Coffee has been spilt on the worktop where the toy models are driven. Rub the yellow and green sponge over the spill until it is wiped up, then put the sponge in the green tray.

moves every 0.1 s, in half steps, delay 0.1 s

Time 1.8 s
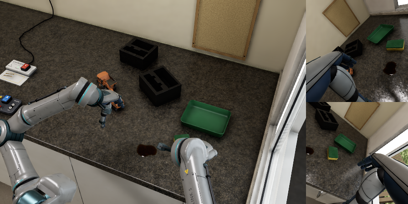C547 R530730400500600500553500585093t515490622i521603619m504605623r487605619l472601598e524691292 L459732455500600500447500415093t515510622i521397619m504395623r487394619l472398598e371729429

hold
L501500502
L503496508503498498500
L508490521508494494500
L512484535514488488500
L516476547517484483500
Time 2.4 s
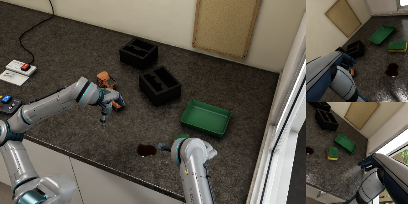C547 R530730400500600500553500585093t515490622i521603619m504605623r487605619l472601598e524691292 L460731457502600503449504414093t515510622i521397619m504395623r487394619l472398598e371729429

L520466560524482478500
L524456569529482475500
L527444574533482470500
L528434578536482465500
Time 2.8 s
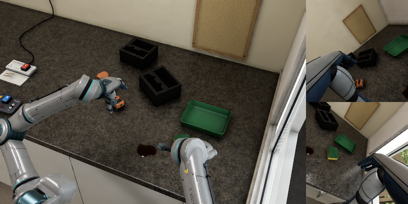C547 R530730400500600500553500585093t515490622i521603619m504605623r487605619l472601598e524691292 L464724470515597521463525411093t515510622i521397619m504395623r487394619l472398598e372727430

L528422578541484461500
L529412573545490459500
L532404563546496458500
L535398551549502459500e508488501
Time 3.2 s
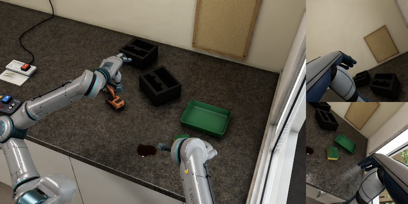C547 R530730400500600500553500585093t515490622i521603619m504605623r487605619l472601598e524691292 L472704490538576553485561422093t515510622i521397619m504395623r487394619l472398598e374725430

L540400533550510460500
L543406516548518464500
L550416502547526470500e511490502
L556430486543534477500
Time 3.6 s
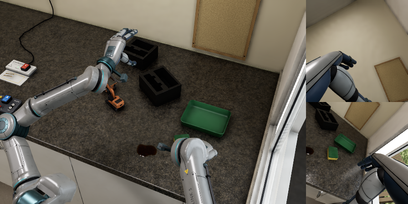C547 R530730400500600500553500585093t515490622i521603619m504605623r487605619l472601598e524691292 L481681497560540569500587450093t515510622i521397619m504395623r487394619l472398598e377722431

L558450472538540488500e514492502
L563474464532544497500
L562498459526544506500e515492504
L560520461517544515500
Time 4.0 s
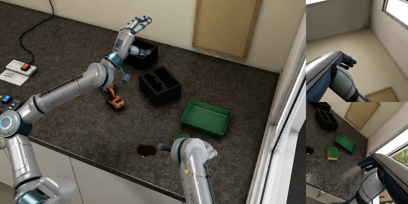C547 R530730400500600500553500585093t515490622i521603619m504605623r487605619l472601598e524692292 L494672492578521559495596473093t515510622i521397619m504395623r487394619l472398598e380721431

L554540462512542524500e515492504
L548558467506538530500
L541570474501532536500
L530576484496526537500e515496504
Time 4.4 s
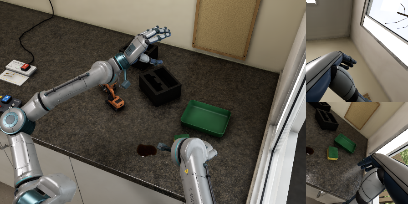C547 R530730400500600500553500585093t515490622i521603619m504605623r487605619l472601598e524691292 L506680483588530536473595486093t515510622i521397619m504395623r487394619l472398598e383718432

L520576491495520538500
L512580499493512539500e512498504
L506570501492508535500
L500564507492504530500e511500502
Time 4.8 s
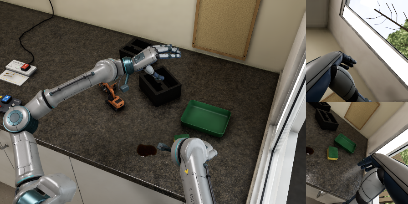C547 R530730400500600500553500585093t515490622i521603619m504605623r487605619l472601598e524691292 L511697480581555521446583489093t515510622i521397619m504395623r487394619l472398598e386717433

L496550505492502527500
L495542506494500523500e507498503
L496526505496500515500
L496518505497500509500
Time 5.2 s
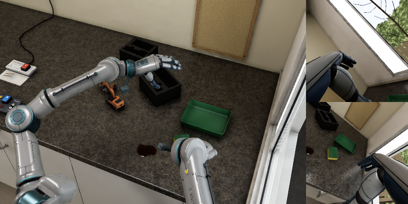C547 R530730400500600500553500585093t515490622i521603619m504605623r487605619l472601598e524691292 L510711481567573515429569485093t515510622i521397619m504395623r487394619l472398598e388717433

L498508501
hold
hold
L507518493500502507500
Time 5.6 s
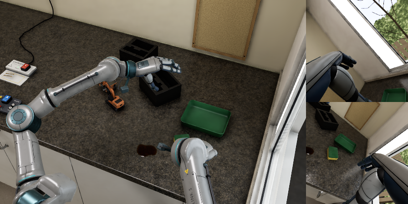C547 R530730400500600500553500585093t515490622i521603619m504605623r487605619l472601598e524691292 L510713482565575515427566485093t515510622i521397619m504395623r487394619l472398598e388717433

L516540484497502517500
L526560475496504525500
L532568468496504529500
L532576466496506532500
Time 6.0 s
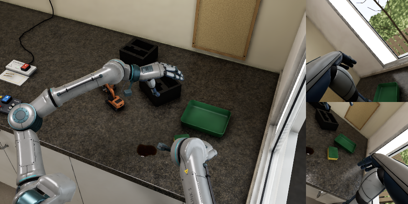C547 R530730400500600500553500585093t515490622i521603619m504605623r487605619l472601598e524691292 L512720479557582512420558485093t515510622i521397619m504395623r487394619l472398598e391714433

L532578466497506534500
L532582466495506535500
L533578467496504532500
L533578467496504532500e563490495
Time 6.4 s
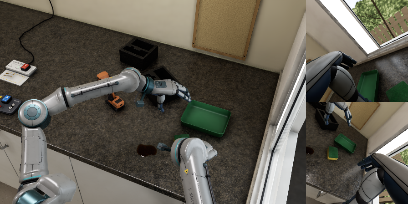C547 R530730400500600500553500585093t515490622i521603619m504605623r487605619l472601598e524691292 L519738471535594507407535487093t515510622i521397619m504395623r487394619l472398598e401708432

L530574467496506532500
L527568469496506529500
L525560473497504524500
L521550478497502519500
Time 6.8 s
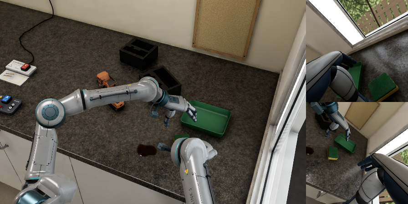C547 R530730400500600500553500585093t515490622i521603619m504605623r487605619l472601598e524691292 L525754464512599502401512490093t515510622i521397619m504395623r487394619l472398598e415706431

L516538484499502516500
L509520492
L503506498500500503500
hold
